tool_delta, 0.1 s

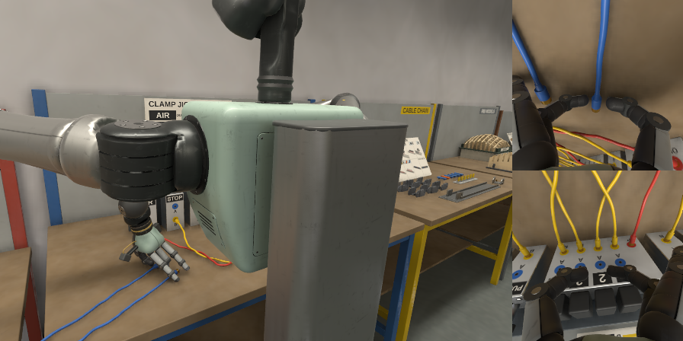R -32 384 1195, -24 94 25, -83 -7 -56, 24, tips 0 -22 128, 23 103 129, 0 20 130, -23 103 129. L -288 527 815, 16 96 21, -88 5 46, 23, tips 0 21 128, 23 -102 129, 0 -20 131, -23 -103 129. Base. Camera 527, 1 25 97, 100 -4 0

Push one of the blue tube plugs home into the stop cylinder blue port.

R487518492507497499500t500500500i500500500m500500500r500499500 L501499503501500500503t500502503i500500500m500499500r500500500 B500500500
